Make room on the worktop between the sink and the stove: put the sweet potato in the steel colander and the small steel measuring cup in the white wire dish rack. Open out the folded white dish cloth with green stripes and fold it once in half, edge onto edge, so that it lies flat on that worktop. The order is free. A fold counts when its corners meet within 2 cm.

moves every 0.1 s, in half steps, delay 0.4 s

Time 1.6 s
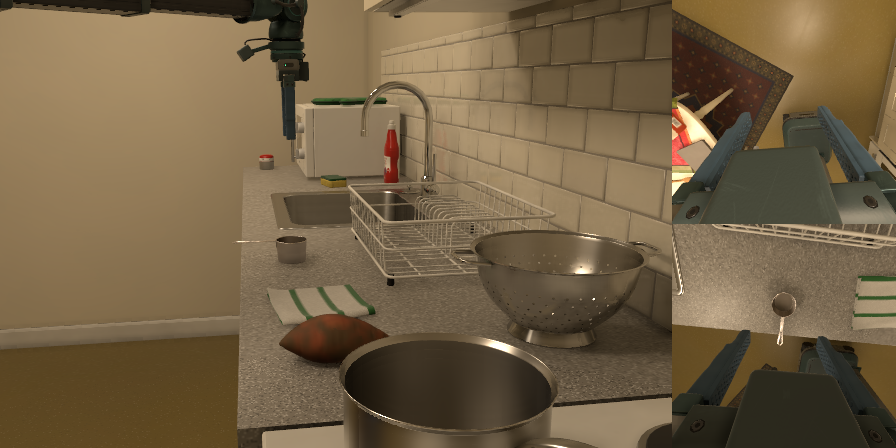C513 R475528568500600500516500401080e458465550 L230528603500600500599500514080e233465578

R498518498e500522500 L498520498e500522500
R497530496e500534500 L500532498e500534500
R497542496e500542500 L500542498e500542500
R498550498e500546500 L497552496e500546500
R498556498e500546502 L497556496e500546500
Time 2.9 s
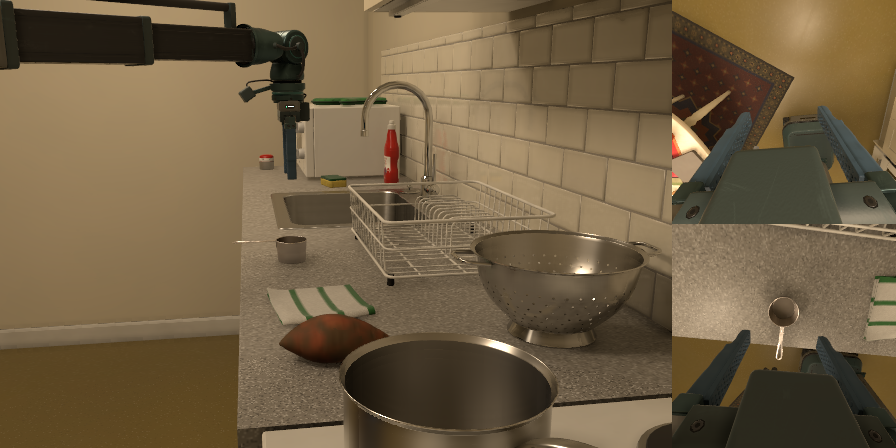C513 R475549568500600500516500401080e458484550 L230548603500600500599500514080e233484578

R500554498e500546502 L498554498e500546500
R500556498e500546502 L498556498e500546500
R498554498e500546500 L498556498e500546500
R498554498e500546500 L497556496e500546500
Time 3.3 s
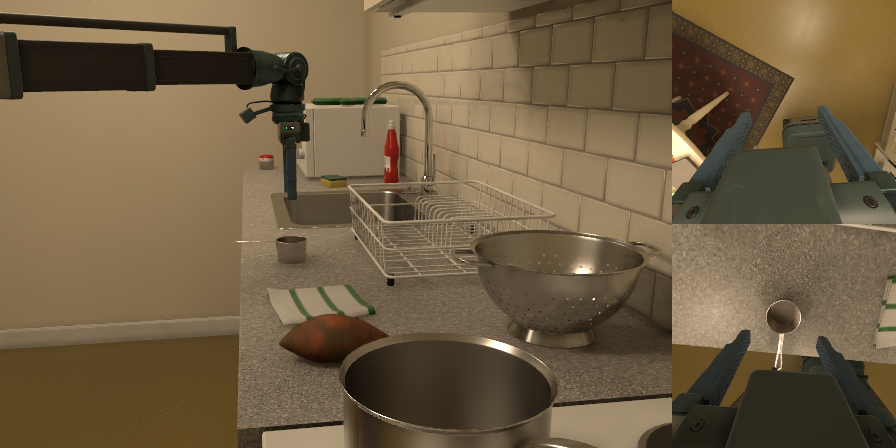C513 R475559568500600500516500401080e457494550 L230558603500600500599500514080e234494578

R498552498e500546500 L497554496e500546500
R500546498e500546500 L498546498e500546500
R498534498e500538500 L500536498e500538502
R497518496e500522500 L500518498e500522500
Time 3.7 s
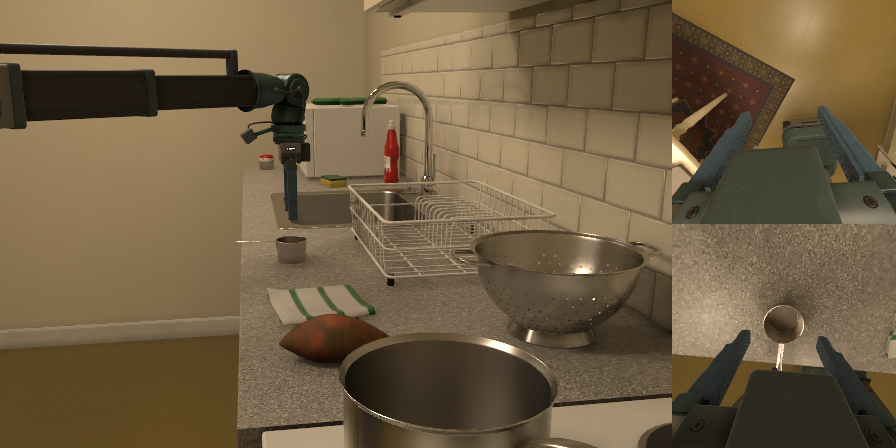C513 R475567568500600500516500401080e457504550 L230567603500600500599500514080e233504578

hold
L498496498
hold
hold
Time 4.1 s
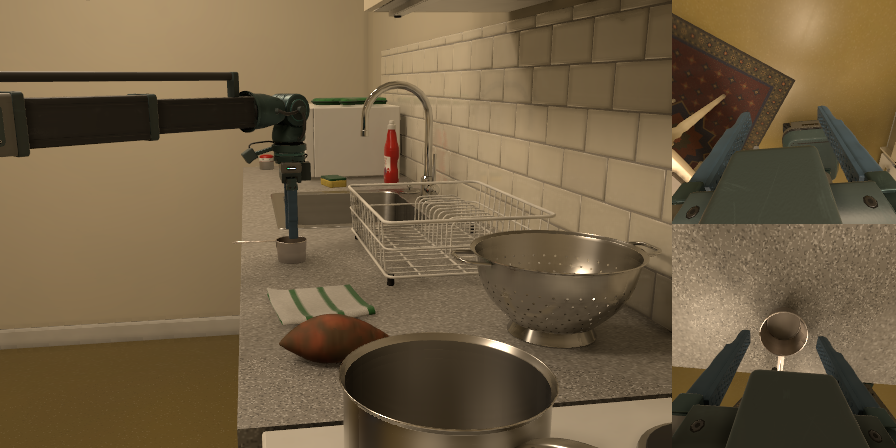C513 R475578568500600500516500401080e458514550 L230577603500600500599500514080e233514578

hold
R500500498 L498500498
R500512498e500516502 L498512498e500516500
R498528498e500532502 L500528498e500532500
R498542498e500542500 L500542498e500542500
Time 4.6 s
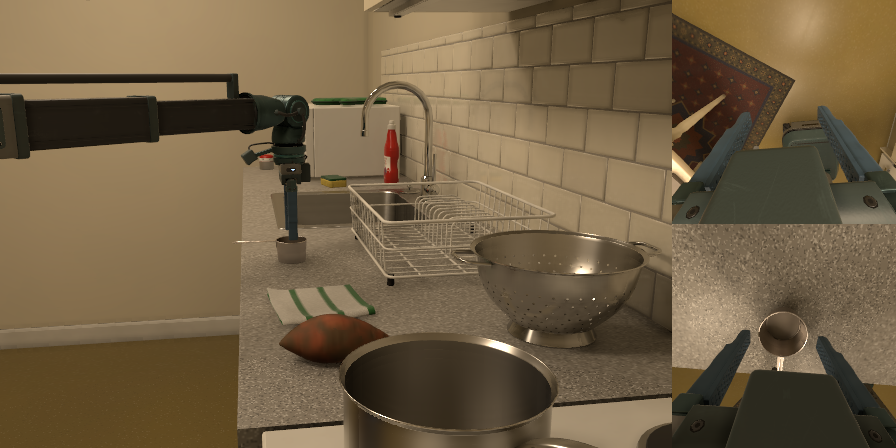C513 R475578568500600500516500401080e457515550 L230577603500600500599500514080e233515578

R498546498e500546500 L500546498e500546500
R500538498e500544500 L497540496e500544500
R500524498e500528500 L497524496e500528500
hold
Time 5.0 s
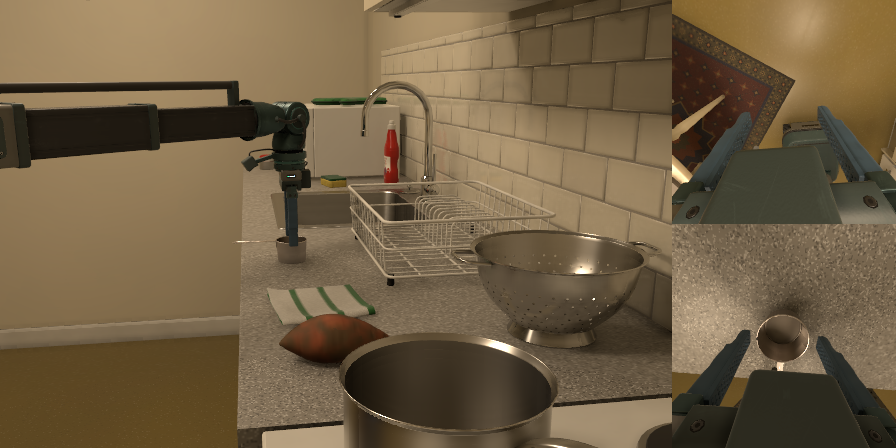C513 R475582568500600500516500401080e457518550 L230582603500600500599500514080e233518578

hold
R498494498
hold
hold
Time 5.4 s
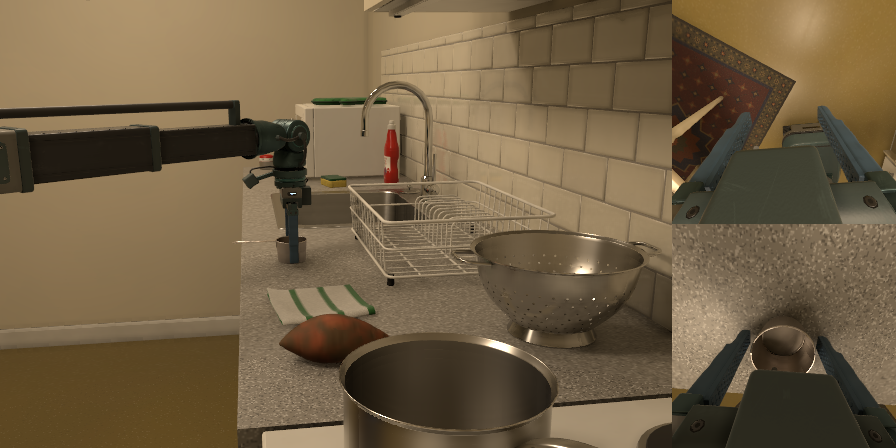C513 R475590568500600500516500401080e458526550 L230589603500600500599500514080e233526578

R498496498500500500460
R498496498500500500460
R498496498500500500460
hold
R500496498500500500460
R500496498500500500490
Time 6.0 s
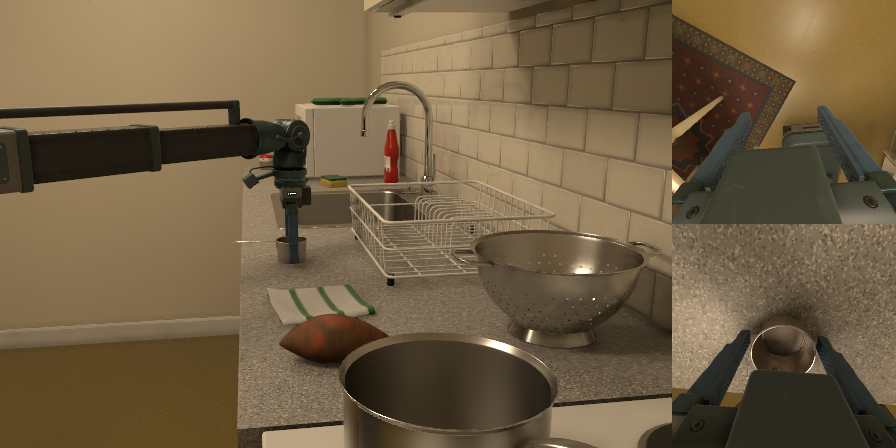C513 R475589568500600500516500401080e457526550 L230589603500600500599500514080e233526578

R500496498502500500490
R498496498502500500490
hold
hold
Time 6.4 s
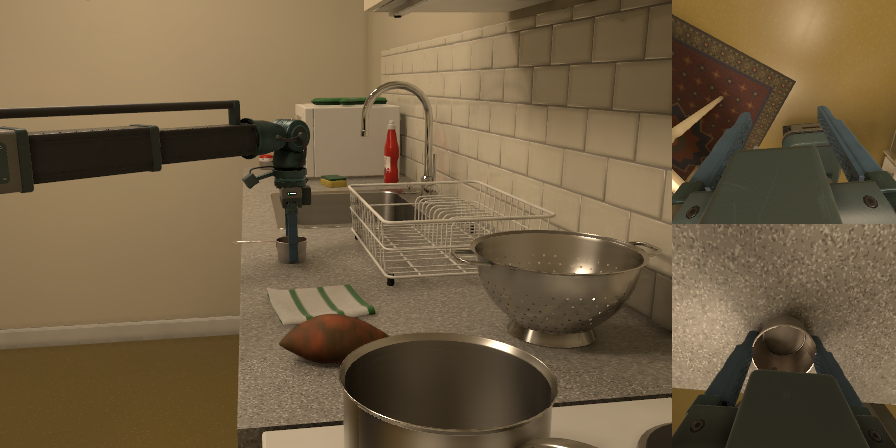C513 R475589568500600500516500401061e458526550 L230589603500600500599500514080e233526578

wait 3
R498494498 L500494498
R500484498e500488500 L500486498e500488500
R499470496e500476502 L498472498e500476500
R499456496e500462502 L498458498e500462500
R497444496e498456502 L498446498e500456500
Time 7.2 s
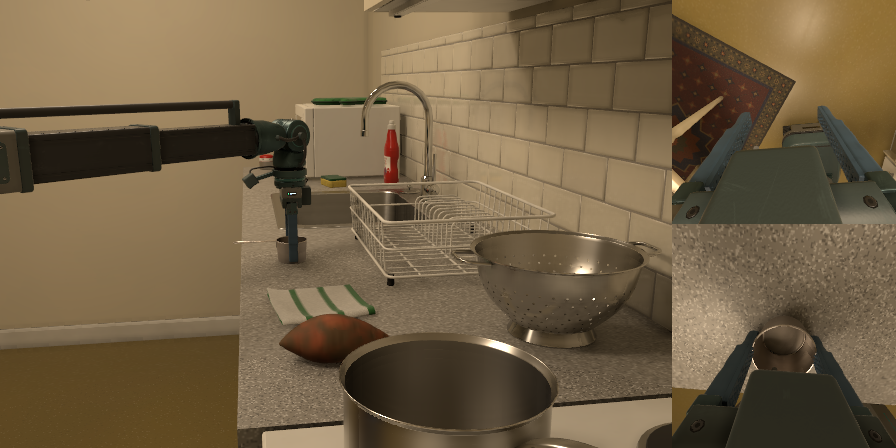C513 R475589568500600500516500401061e457526550 L230589603500600500599500514080e233526578

R498436498e498454502 L500436498e500454500
R498436498e500454502 L500438498e500454500
R500436498e500454502 L498436498e500454500
R500438498e500454502 L498438498e500454500
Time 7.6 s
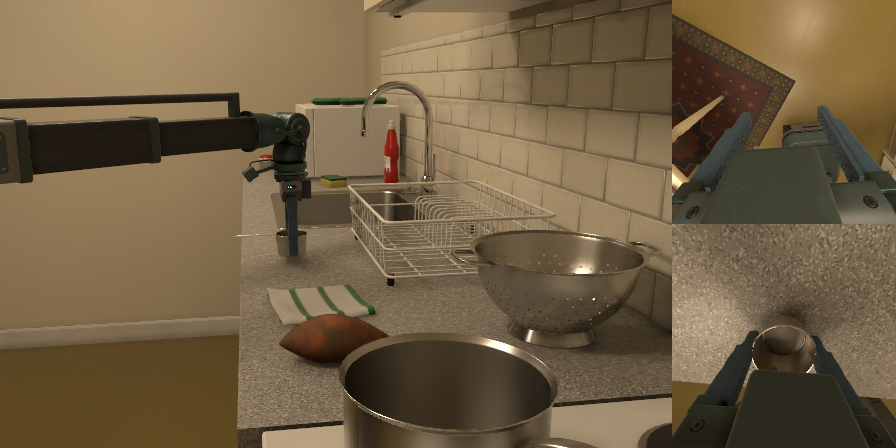C513 R475586568500600500516500401061e458522550 L230586603500600500599500514080e233522578

R498436498e500454502 L498438498e500454500
R498436498e498454502 L498438498e500454500
R498438498e498454502 L497438496e500454500
R500438498e500454502 L497438496e500454500
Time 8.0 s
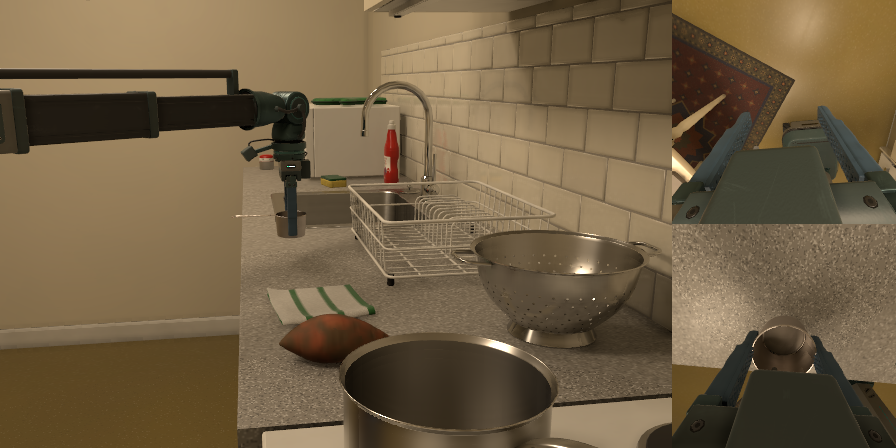C513 R475575568500600500516500401061e457512550 L230574603500600500599500514080e234512578

R497436496e500454502 L500438498e500454500
R497440496e498454502 L500442498e500454502
R498450498e500454502 L498452498e500454500
R500466498e501470504 L498468498e500470500
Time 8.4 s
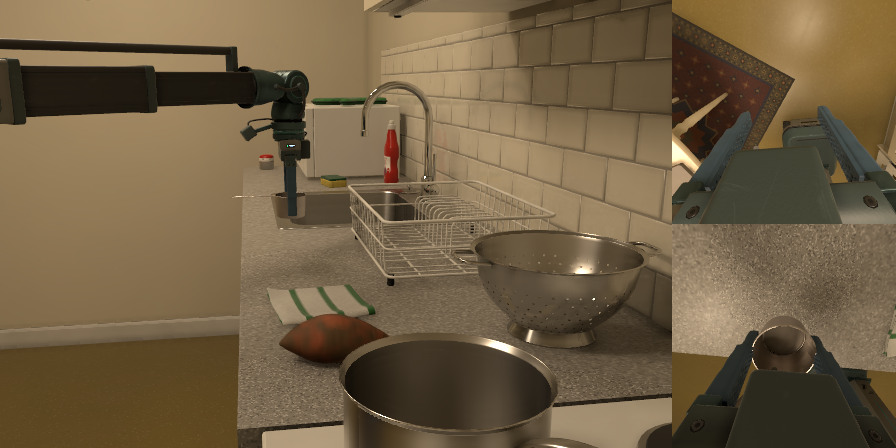C513 R475565568500600500516500401061e457502550 L230564603500600500599500514080e233502578

L498486498
hold
hold
hold
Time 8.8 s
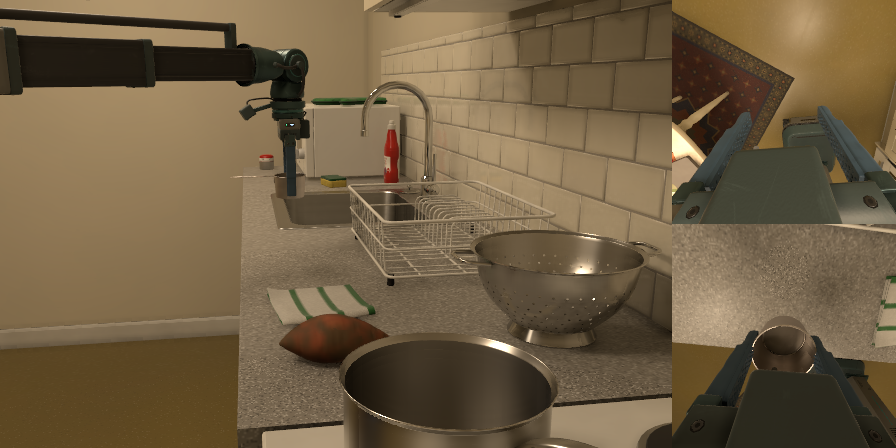C513 R475555568500600500516500401061e457492550 L230555603500600500599500514080e234492578

R516494486500516500500
R539494473500532500500
R559494460500546500500
R570494452500556500500
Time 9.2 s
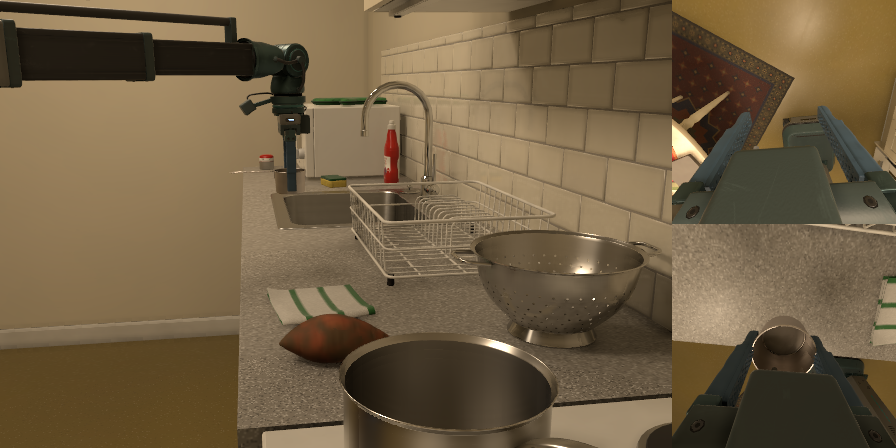C513 R475554568500600500516500401061e458490550 L230553603500600500599500514080e233490578

R576494448500560498500
R576494448500560498500
R576494448502560498500
R576494450502560500500
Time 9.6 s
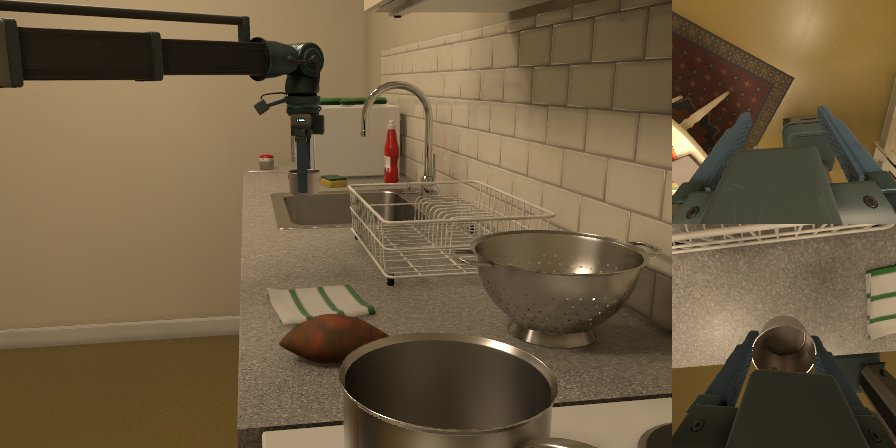C513 R484553562500600500490500400061e464490546 L230553603500600500599500514080e233490578

R576494450500560500500
R576494450500562500500
R576494448500562498500
R576494448502560498500
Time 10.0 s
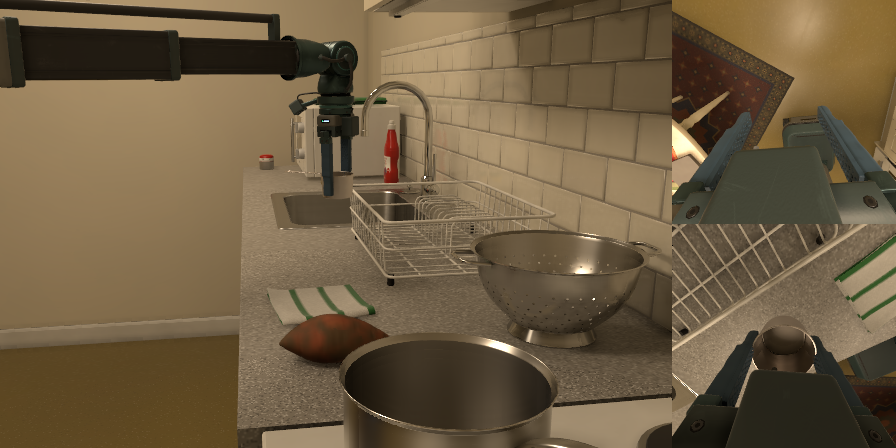C513 R501553552501600500448501414061e479490537 L230553603500600500599500514080e233490578

R576494448502560500500
R574494450502560500500
R561494460500548500500
R543496470500534498500
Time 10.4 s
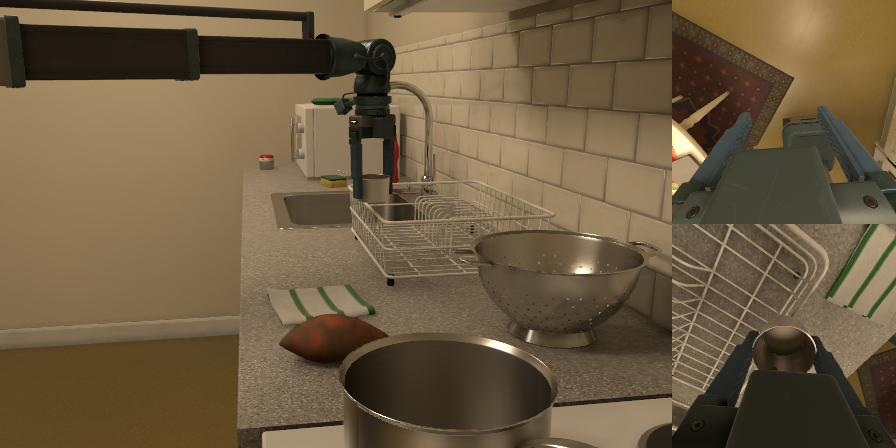C513 R515554543501600500419500441061e494490529 L230553603500600500599500514080e233490578

R522494481500518498500
hold
R498494498500502500500
hold
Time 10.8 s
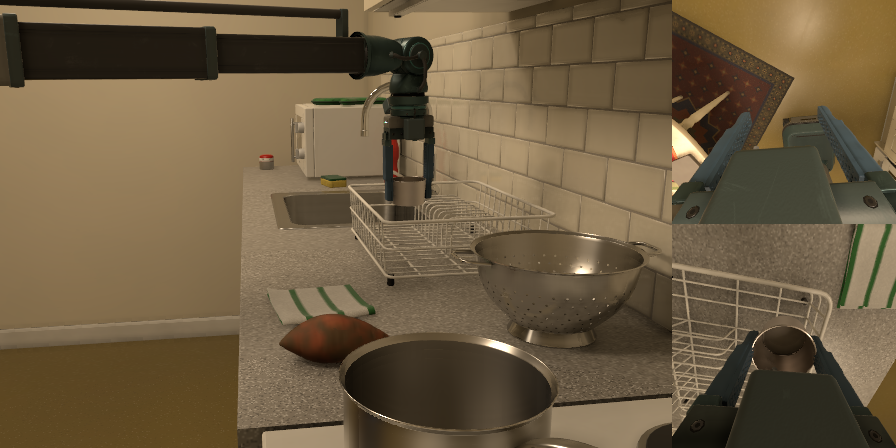C513 R532553533501600500402501481061e508490521 L230553603500600500599500514080e233490578

hold
R497494496
R499494492
hold
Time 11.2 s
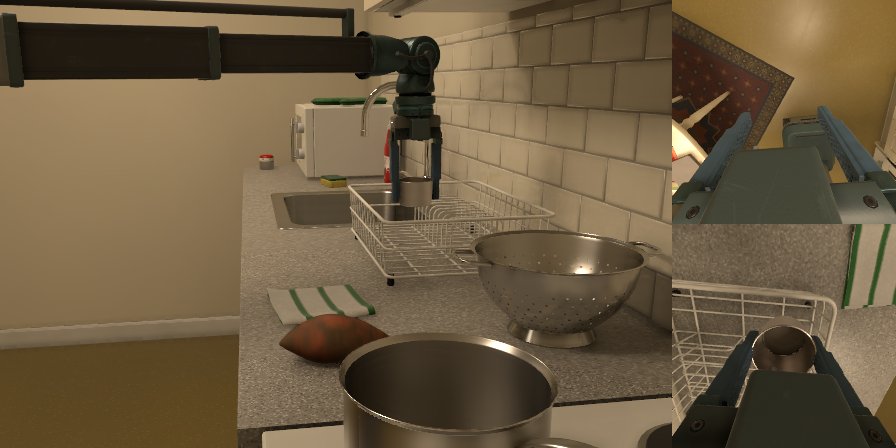C513 R534553531501600500401501486061e511490519 L230553603500600500599500514080e233490578

hold
hold
R498498498 L498500498
R498508498e502514500 L497512496e500514500
R498524498e502530500 L497526496e500530500
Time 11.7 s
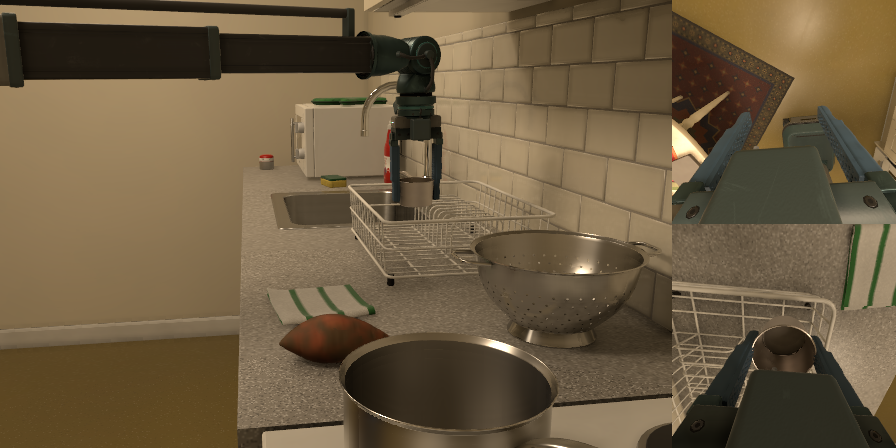C513 R534553531501600500401501487061e511490519 L230553603500600500599500514080e233490578

R498540498e502540500 L500542498e500540500
R498550498e502546500 L500552498e502546500
R498554498e502546500 L500556498e500546500
R497552496e502546500 L498556498e500546500
R497552496e502546500 L498554498e500546500
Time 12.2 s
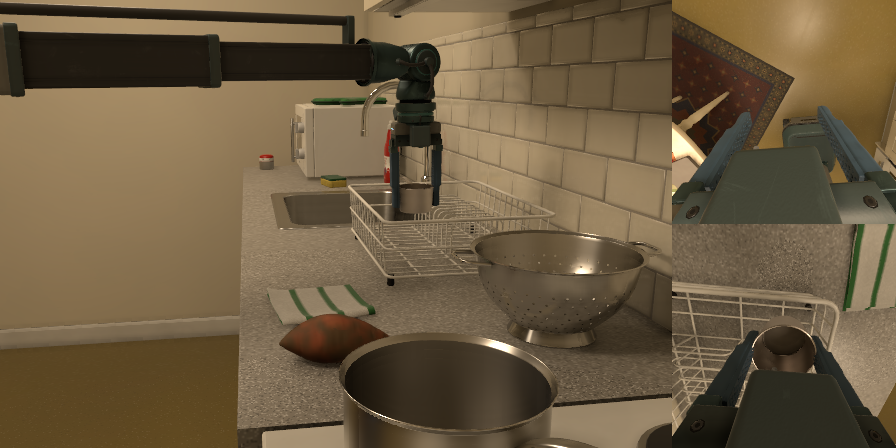C513 R534557531501600500401501487061e511493519 L230557603500600500599500514080e233493578

R500552498e502546500 L498554498e500546500
R500552498e502546500 L497556496e500546500
R498554498e502546500 L497556496e500546500
R498552498e502546500 L498554498e500546500
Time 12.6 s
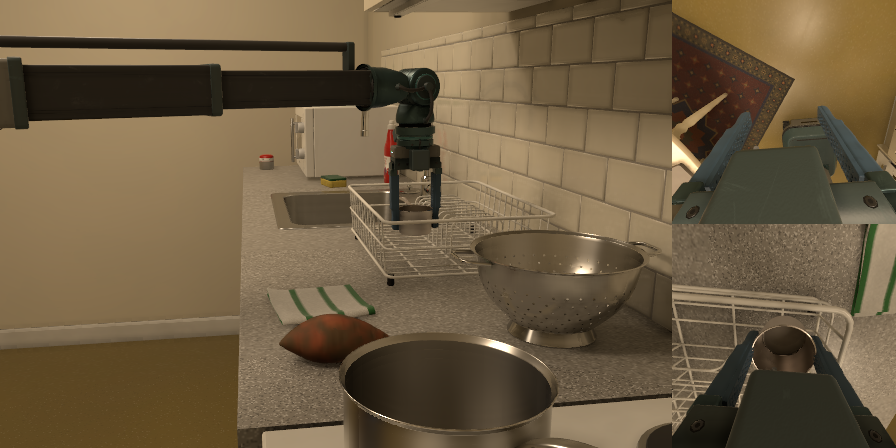C513 R534566531501600500401501487061e511503519 L230566603500600500599500514080e233503578

R498544498e502546500 L498546498e500546500
R498530498e502536500 L500532498e500536500
hold
hold
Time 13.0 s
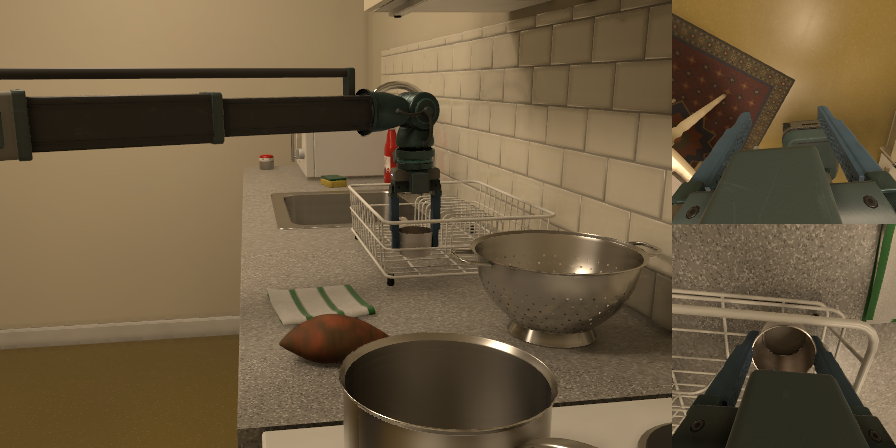C513 R534578531501600500401501487061e511513519 L230577603500600500599500514080e233513578

R500494498
hold
L498498498
R498496498500500500519
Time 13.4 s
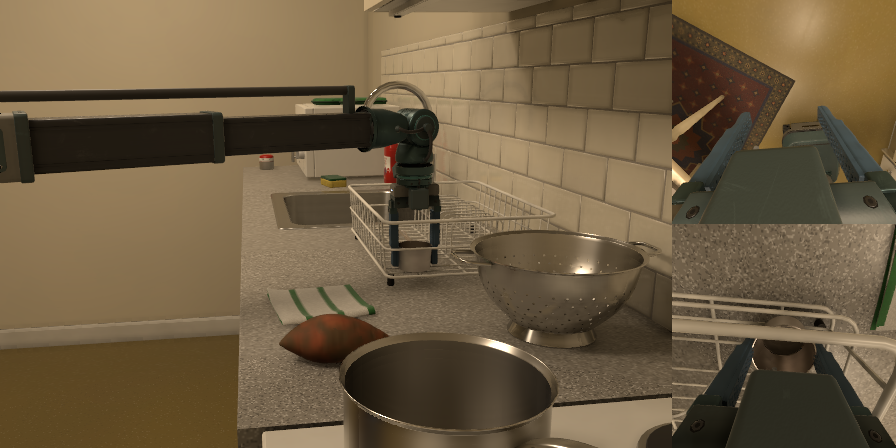C513 R534583531501600500401501487061e511520519 L230583603500600500599500514080e233520578

hold
hold
hold
hold
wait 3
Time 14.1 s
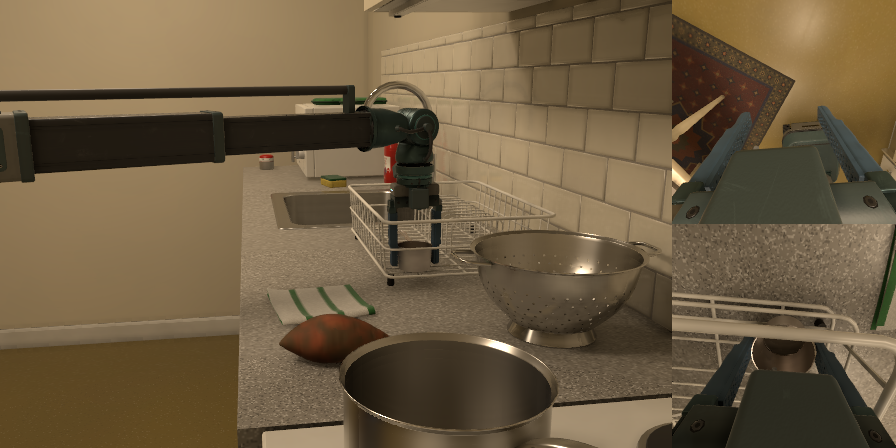C513 R534583531501600500401501487072e511520519 L230583603500600500599500514080e233520578

R499494496 L498496498
R499486496e502490498 L498488498e500490500
R498470498e502476498 L498472498e500476500
R498454498e500462500 L498456498e500462500
R498442498e500454500 L497444496e500454500
R498436498e502454500 L499438496e502454500
R498438498e502454500 L500438498e502454500
